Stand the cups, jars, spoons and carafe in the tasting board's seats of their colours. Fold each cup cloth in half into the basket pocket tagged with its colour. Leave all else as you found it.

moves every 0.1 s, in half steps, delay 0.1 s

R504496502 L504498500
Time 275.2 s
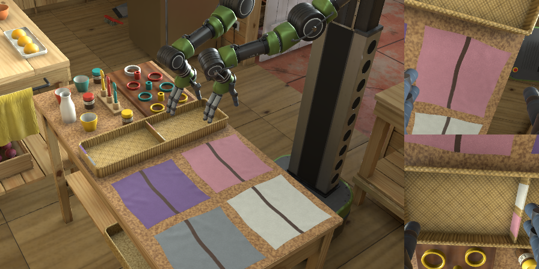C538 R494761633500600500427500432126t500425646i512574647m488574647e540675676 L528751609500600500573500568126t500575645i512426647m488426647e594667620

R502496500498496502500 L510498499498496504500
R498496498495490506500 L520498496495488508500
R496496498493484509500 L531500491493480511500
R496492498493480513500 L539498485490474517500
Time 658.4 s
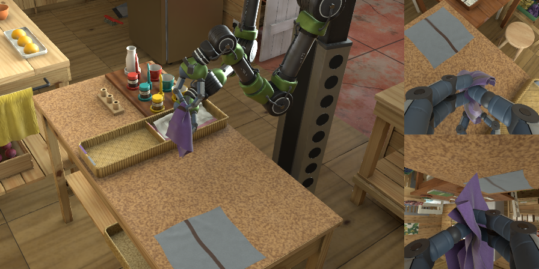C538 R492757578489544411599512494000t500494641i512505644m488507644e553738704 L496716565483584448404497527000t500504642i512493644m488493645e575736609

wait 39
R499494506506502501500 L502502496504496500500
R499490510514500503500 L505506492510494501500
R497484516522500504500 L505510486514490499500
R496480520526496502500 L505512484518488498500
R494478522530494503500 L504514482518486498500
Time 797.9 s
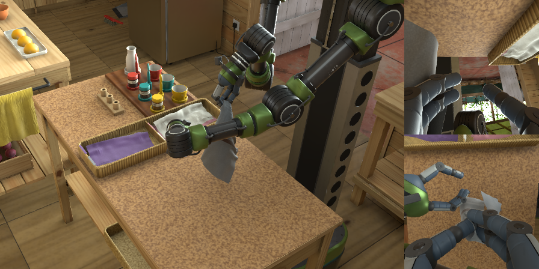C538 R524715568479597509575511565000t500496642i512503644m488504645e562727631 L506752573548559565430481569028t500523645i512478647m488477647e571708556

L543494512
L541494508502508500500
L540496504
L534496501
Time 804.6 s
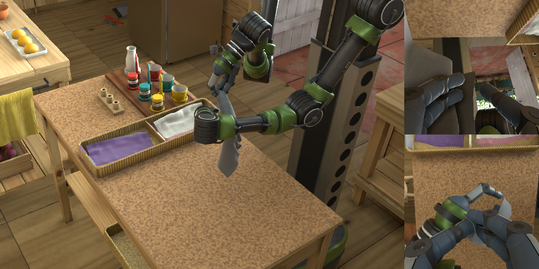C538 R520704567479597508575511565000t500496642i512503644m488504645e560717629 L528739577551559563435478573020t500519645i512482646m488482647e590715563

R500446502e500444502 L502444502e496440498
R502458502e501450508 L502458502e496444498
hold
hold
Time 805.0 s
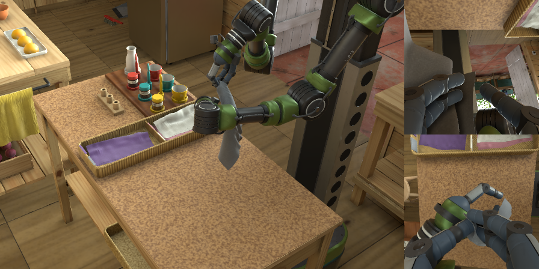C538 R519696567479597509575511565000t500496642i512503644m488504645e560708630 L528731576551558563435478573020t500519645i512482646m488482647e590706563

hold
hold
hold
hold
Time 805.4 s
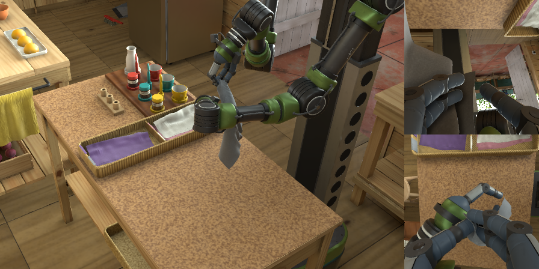C538 R520695567479597509575511565000t500496642i512503644m488504645e560706631 L528731577551558563435478573020t500519645i512482646m488482647e590704563

hold
hold
hold
hold
hold
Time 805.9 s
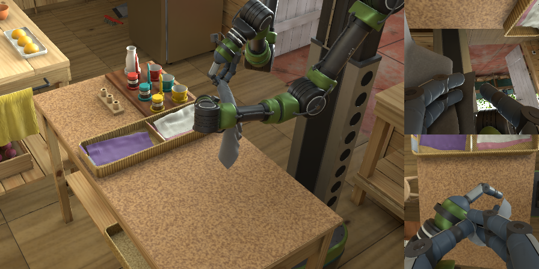C538 R520695567479597509575511565000t500496642i512503644m488504645e560706631 L528731577551558563435478573020t500519645i512482646m488482647e591704563

hold
hold
hold
hold
hold
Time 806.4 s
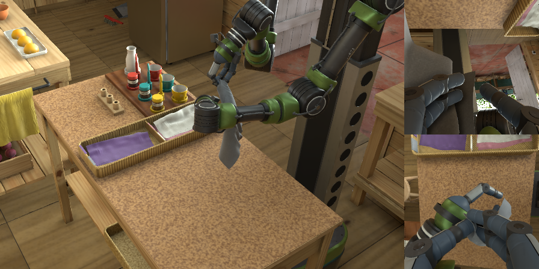C538 R520695567479597509575511565000t500496642i512503644m488504645e560706631 L528731577551558563435478573020t500519645i512482646m488482647e591704563

hold
R505500507 L488500501t500501500i500499500
R511504511500498500500 L474502500t500502500i500498500m500498500
R515506517 L458502498500502500500
R518508520500496500500 L450504496t500502500i500498500m500498500
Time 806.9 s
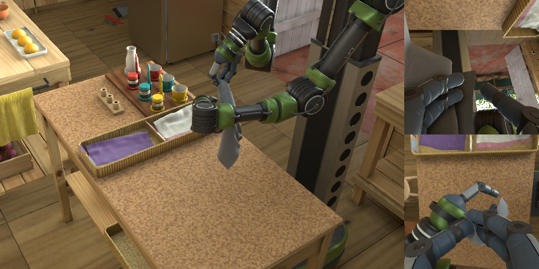C538 R520696568479597509575511565000t500496642i512503644m488504645e560707631 L526731576551558563435478573022t500520645i512481646m488481647e589703562

R520510520500496500500 L446506497
R524512520500494500500 L446508497m500499500
R526512520500494500500 L452510500t500501500i500499500m500499500
R526510522500494500500 L464512503498500500500
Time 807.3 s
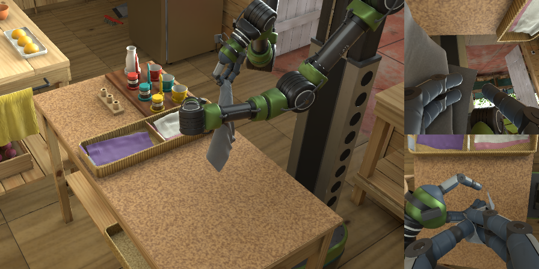C538 R523697571478597508573511567000t500496642i512503644m488504645e562708635 L517732576552558563436478573025t500522645i512480646m488480647e581697560

R526512524502494500500 L477514506
R526512524502494500500 L489516511498502498500
R528516525500492500500 L499518516498504498500
R528518525500492500500 L506520521498504498500
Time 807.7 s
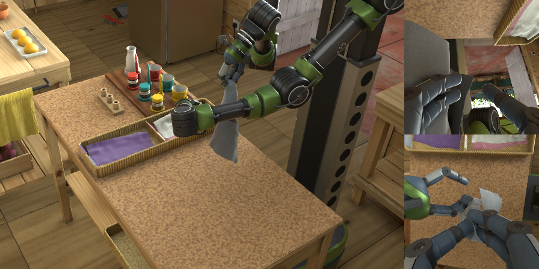C538 R527700574478597508571510570000t500496642i512503644m488504645e564710639 L513735576553558562436479574026t500522645i512479647m488479647e575693559

R528520529500490500500 L512522523496506498500
R529520531500490500500 L516524526496506496500
R531524533500490500500 L519524530496508496500
R531526535500490500500 L521526534497508494500
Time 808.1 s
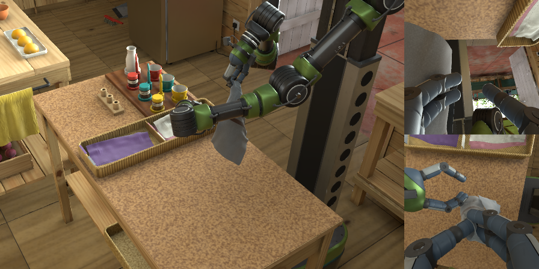C538 R532703578477597506567511573000t500496642i512503644m488504645e566713645 L514739580556558559438482576026t500522645i512479647m488479647e575693561

R531526535500488500500 L525528536497508494500
R531526535500488500500 L527530535497508494500t500501500i500499500m500499500
R531526535500488498500 L531530535497510494500
R529526533500488498500 L531528535497510494500
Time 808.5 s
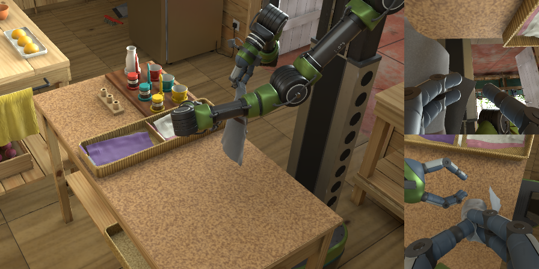C538 R537707584477597505562511577000t500496642i512503644m488504645e568715654 L518743585561557556441485579027t500523645i512479647m488479647e576694564

R529526533500488500500 L533528535497510494500
R529528531500488500500 L531526535497510494500
R529526531500488500500 L533526535497510494500
R529526531500488500500 L531526533499510492500
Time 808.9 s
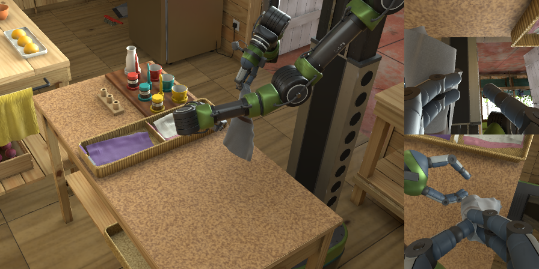C538 R541712588477597504557511581000t500496642i512503644m488504645e570716664 L523748590566556551445489583028t500523645i512478647m488478647e577697567

R528524529500490500500 L531526531499510492500
R524524526500490500500 L528524529499508494500
R522522524500492500500 L526522526499508494500
R520520522500492500500 L522522524498506496500
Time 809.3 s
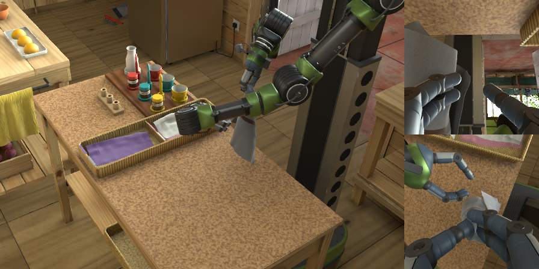C538 R545716593477597502552511585000t500496642i512503644m488504645e571717673 L528752595570553547449492586028t500523645i512478647m488478647e578698570

R518516520500494500500 L520518520498506496500
R517512516500494500500 L516516518498504496500
R511508511
hold
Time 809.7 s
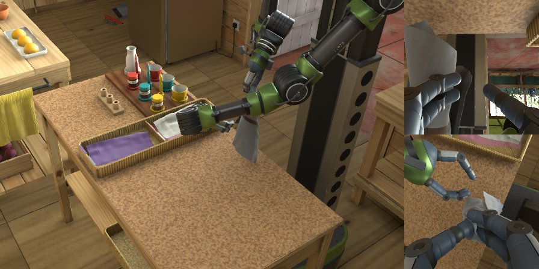C538 R548718596477597501549511586000t500496642i512503644m488504645e571716679 L531755598573552544452494587028t500523645i512478647m488478647e579698572

R504502502
hold
hold
hold
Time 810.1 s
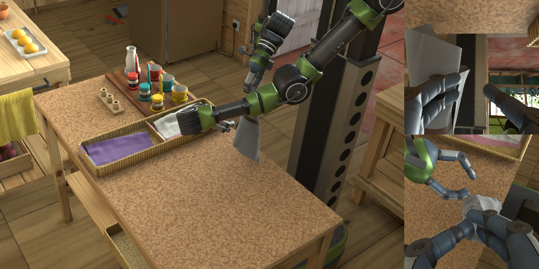C538 R548719596477597501549511587000t500496642i512503644m488504645e571716681 L531756598574551544452494587028t500523645i512478647m488478647e579698572

hold
R504500500 L504500500
hold
hold
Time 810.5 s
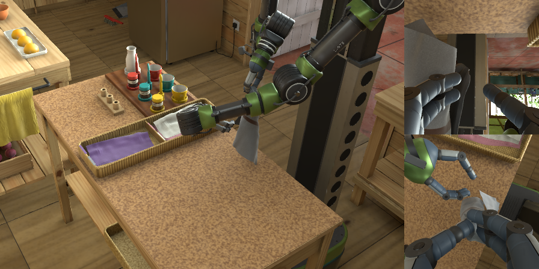C538 R548719596477597501549510587000t500496642i512503644m488504645e571716681 L531756598574551544452494587028t500523645i512478647m488478647e579698572

hold
hold
L502498500
R502498500
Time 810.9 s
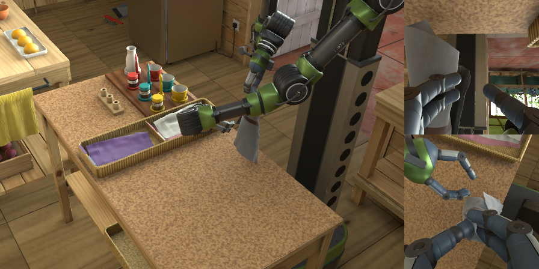C538 R548719596477597501549510587000t500496642i512503644m488504645e571716681 L531756598574551544452494587028t500523645i512478647m488478647e579698572

hold
hold
hold
hold
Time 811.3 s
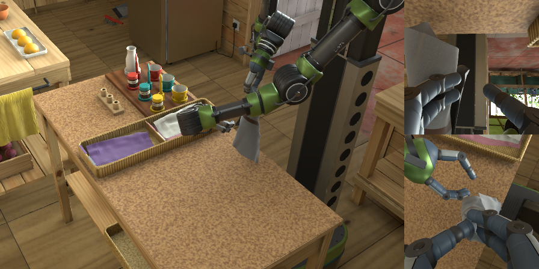C538 R548719596477597501549510587000t500496642i512503644m488504645e571716681 L531756598574551544452494587028t500523645i512478647m488478647e579698572

hold
hold
hold
hold
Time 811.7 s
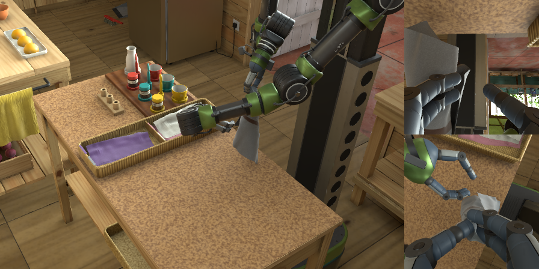C538 R548719596477597501549510587000t500496642i512503644m488504645e571716681 L531756598574551544452494587028t500523645i512478647m488478647e579698572

hold
hold
hold
hold
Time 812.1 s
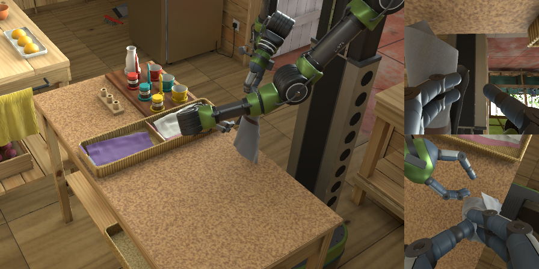C538 R548719596477597501549510587000t500496642i512503644m488504645e571716681 L531756598574551544452494587028t500523645i512478647m488478647e579698572

hold
hold
hold
hold
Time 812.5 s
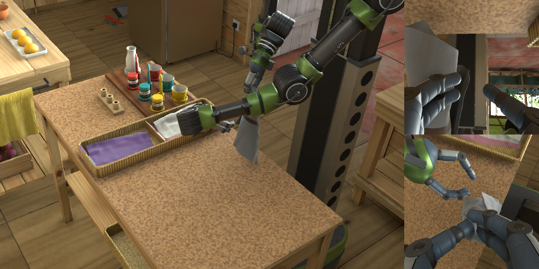C538 R548719596477597501549510587000t500496642i512503644m488504645e571716681 L531756598574551544452494587028t500523645i512478647m488478647e579698572

hold
hold
hold
hold
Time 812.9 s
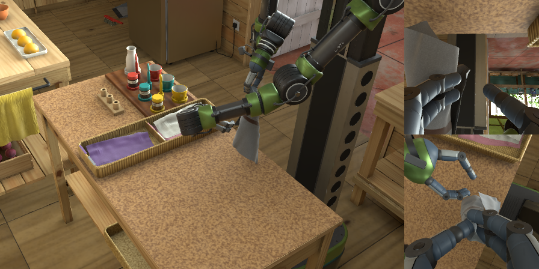C538 R548719596477597501549510587000t500496642i512503644m488504645e571716681 L531756598574551544452494587028t500523645i512478647m488478647e579698572

hold
hold
hold
hold
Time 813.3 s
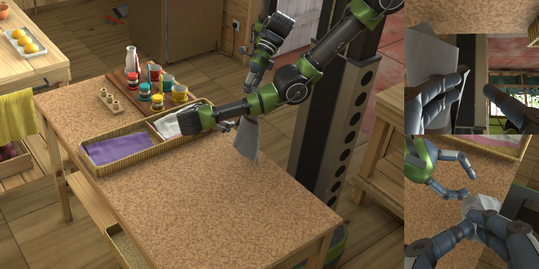C538 R548719596477597501549510587000t500496642i512503644m488504645e571716681 L531756598574551544452494587028t500523645i512478647m488478647e579698572

hold
hold
hold
hold
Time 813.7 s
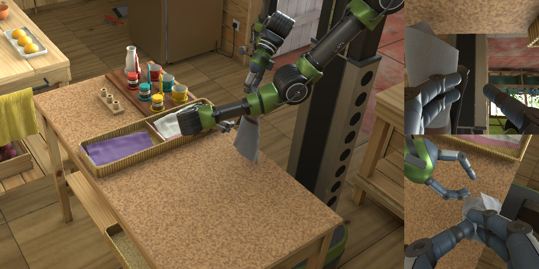C538 R548719596477597501549510587000t500496642i512503644m488504645e571716681 L531756598574551544452494587028t500523645i512478647m488478647e579698572

hold
hold
hold
hold
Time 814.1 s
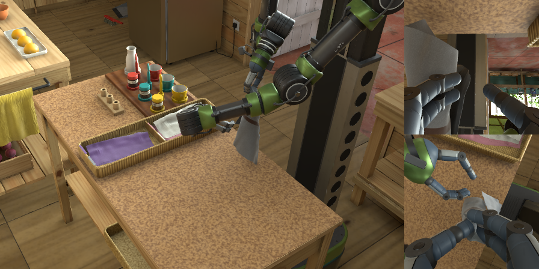C538 R548719596477597501549510587000t500496642i512503644m488504645e571716681 L531756598574551544452494587028t500523645i512478647m488478647e579698572

hold
hold
hold
hold
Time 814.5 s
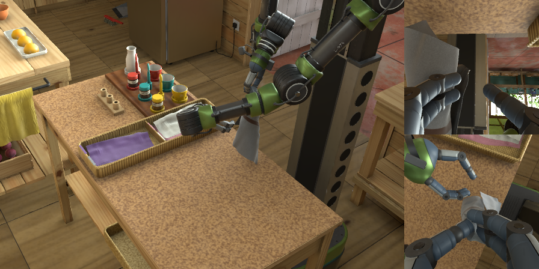C538 R548719596477597501549510587000t500496642i512503644m488504645e571716681 L531756598574551544452494587028t500523645i512478647m488478647e579698572

hold
hold
hold
hold
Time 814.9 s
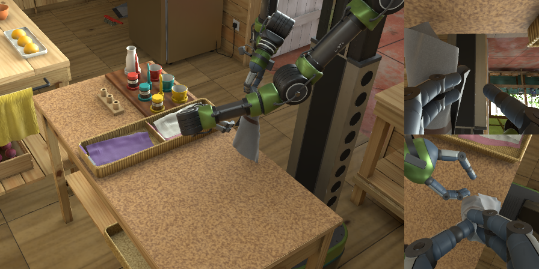C538 R548719596477597501549510587000t500496642i512503644m488504645e571716681 L531756598574551544452494587028t500523645i512478647m488478647e579698572

hold
hold
hold
hold
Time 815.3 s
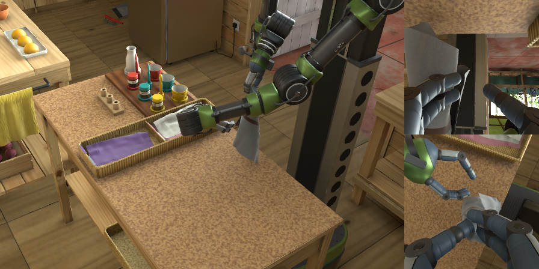C538 R548719596477597501549510587000t500496642i512503644m488504645e571716681 L531756598574551544452494587028t500523645i512478647m488478647e579698572

hold
hold
hold
hold
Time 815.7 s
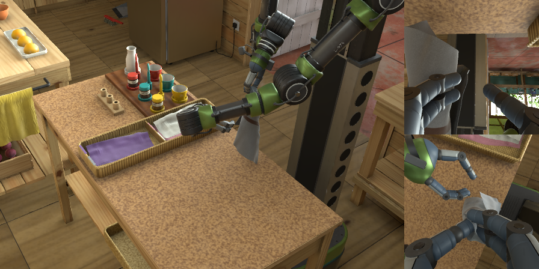C538 R548719596477597501549510587000t500496642i512503644m488504645e571716681 L531756598574551544452494587028t500523645i512478647m488478647e579698572

hold
L508498503500502500500
L511496507500504500500
L517496510
L519494512500506500500
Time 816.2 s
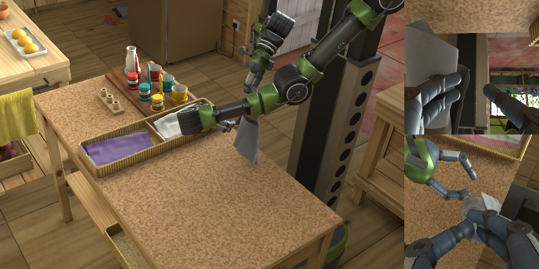C538 R548719596477597501549510587000t500496642i512503644m488504645e571716681 L532755599574551543453494588028t500523645i512478647m488478647e579699572

L523492512500506500500
L525492512500508500500t500499500i500501500m500501500
L525492514
L523494514500506500500
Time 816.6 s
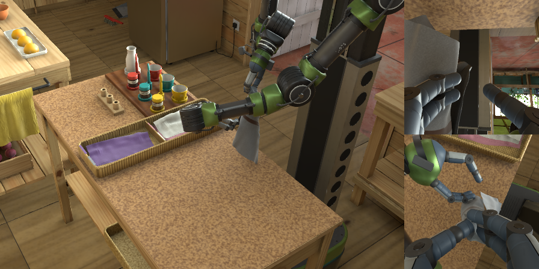C538 R548719596477597501549510587000t500496642i512503644m488504645e571716681 L535755600576551541456494590027t500523645i512479647m488479647e582701574

L523496514
L519496512500504500500t500499500m500501500
L519498512
L519502514i500501500
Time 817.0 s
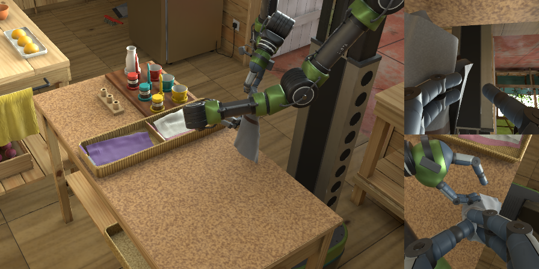C538 R548719596477597501549510587000t500496642i512503644m488504645e571716681 L539754602577551539458494591025t500522645i512479647m488479647e586703575

L517504514
L517506514
L515506513
L515506513
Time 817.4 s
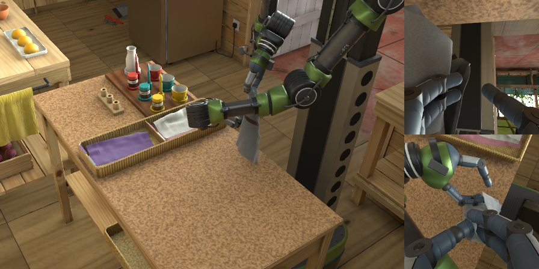C538 R548719596477597501549510587000t500496642i512503644m488504645e571716681 L541755604577552538458494591024t500521645i512480646m488480647e588705576

L511506513
L511506511
hold
hold
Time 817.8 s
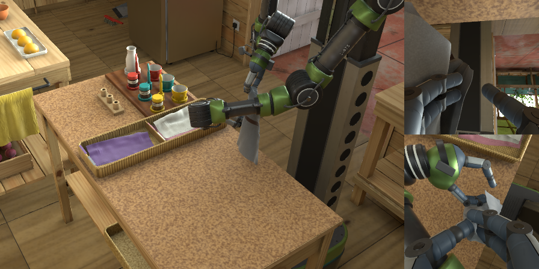C538 R548719596477597501549510587000t500496642i512503644m488504645e571716681 L543756606577551538458494591024t500521645i512480646m488480647e590706577

hold
hold
hold
hold
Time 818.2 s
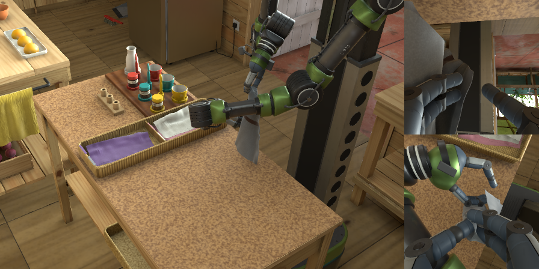C538 R548719596477597501549510587000t500496642i512503644m488504645e571716681 L543756606577551538458494591024t500521645i512480646m488480647e591706577

hold
hold
hold
hold
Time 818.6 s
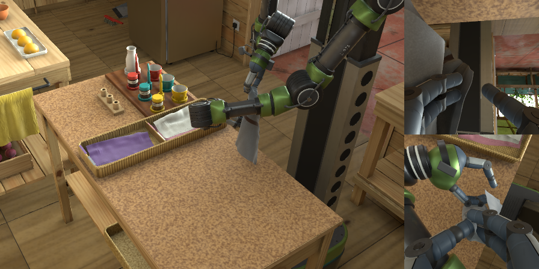C538 R548719596477597501549510587000t500496642i512503644m488504645e571716681 L543756606577551538458494591024t500521645i512480646m488480647e591706577

hold
L504500502
L508500505t500495499i500503499m500504499
L510502505t500497500i500503500m500503500
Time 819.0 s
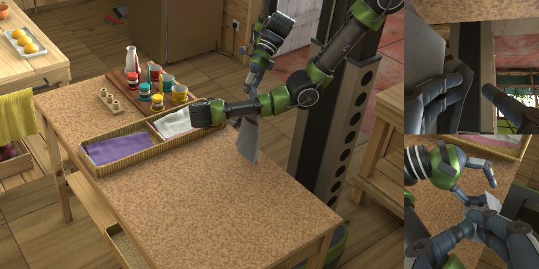C538 R548719596477597501549510587000t500496642i512503644m488504645e571716681 L543756607577551538458494591024t500521645i512480646m488480647e591706577

L510502505t500497499i500503499m500503499
L508502505t500491497i500507498m500507498
L506502503t500496500i500504500m500504500
L506502501t500498501m500503501
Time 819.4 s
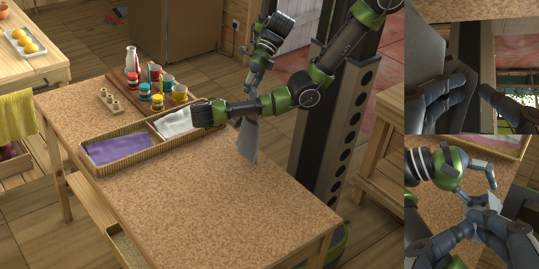C538 R548719596477597501549510587000t500496642i512503644m488504645e571716681 L544757607577551538458494591012t500514644i512485645m488485645e592707578

Lt500500502i500502501m500502501
Lt500498501i500503501m500504501
L504500500t500496500i500504500m500505500
Lt500496500i500504500m500505500
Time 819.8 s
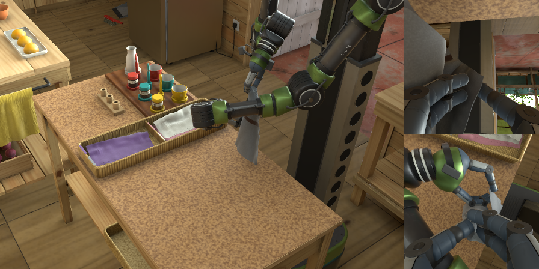C538 R548719596477597501549510587000t500496642i512503644m488504645e571716681 L545757607577551538458494591007t500513645i512488646m488489647e592707578

Lt500496500i500505500m500505500
Lt500496500m500505500
Lt500496500i500504500m500505500
Lt500495500i500505500m500506500
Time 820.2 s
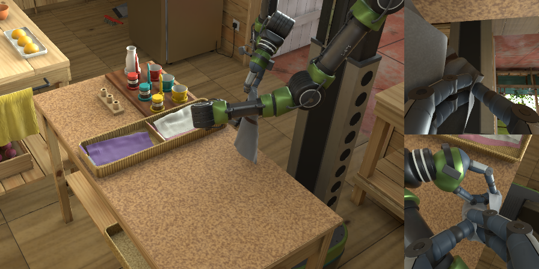C538 R548719596477597501549510587000t500496642i512503644m488504645e571716681 L545757607577551538458494591000t500509645i512492647m488494647e592707578

Lt500495500i500505500
Lt500498499i500506499m500506499
Lt500493497i500506498m500507497
Lt500485492i500512494m500513493
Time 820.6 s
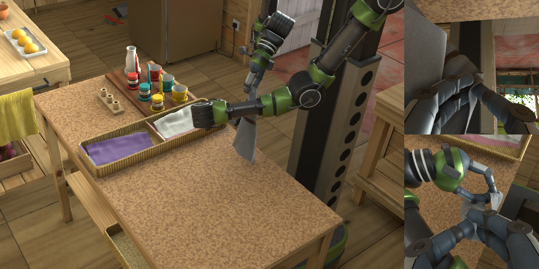C538 R548719596477597501549510587000t500496642i512503644m488504645e571716681 L545757607577551538458494591000t500509647i512494648m488496648e593707578

Lt500477488i500517491m500518490
Lt500476487i500519490m500519490
hold
hold
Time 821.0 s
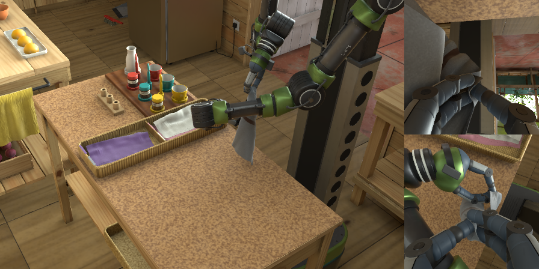C538 R548719596477597501549510587000t500496642i512503644m488504645e571716681 L545757607577551538458494591000t500507646i512495647m488498647e593707578

hold
hold
hold
hold
hold
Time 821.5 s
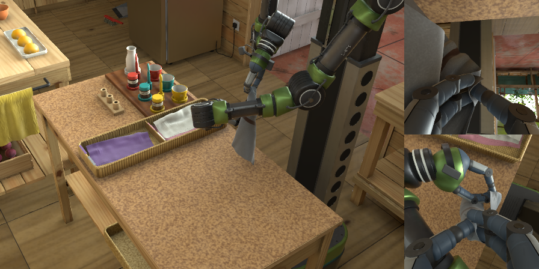C538 R548719596477597501549510587000t500496642i512503644m488504645e571716681 L545757607577551538458494591000t500507646i512495647m488498647e593707578

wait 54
Lt500478488i500517491m500517491
L500498500t500487493i500510495m500508495
Lt500501498i500498498m500495498
Lt500508499i500492499m500488499
Lt500510500i500491499m500488500
L502500500t500509501m500490501
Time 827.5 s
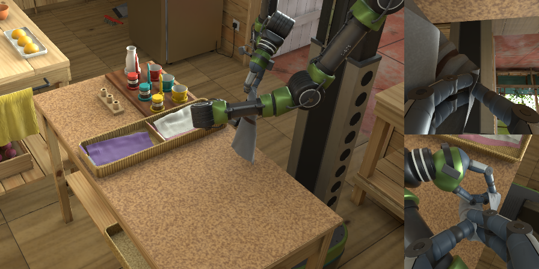C538 R548719596477597501549511587000t500496642i512503644m488504645e571716681 L544757607577551538458494591002t500510644i512491646m488491646e592707578

Lt500503501i500496501m500496501
hold
Lt500504500i500495500m500496500
L500498498i500496500
